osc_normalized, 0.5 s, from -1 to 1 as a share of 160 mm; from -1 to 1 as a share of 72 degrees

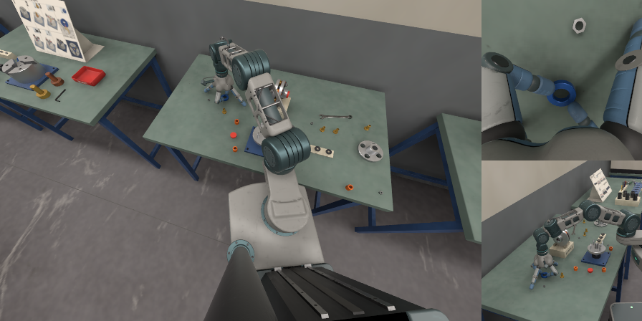R 708 187 -3, 0 0 -100, 86 -50 0, 33, tips 0 -26 127, 122 0 140, 0 26 127, -123 0 139. Base. Camera 1 158 684, 42 -4 -91, -9 -100 0

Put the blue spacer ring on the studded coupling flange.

[-0.427, -0.243, 0.384, 0.000, 0.001, 0.030, 0.77, 0.000, 0.013, -0.007, -0.066, 0.000, 0.044, 0.000, -0.012, -0.011, 0.070, 0.000, 0.048, 0.000, 0.000, 0.000]
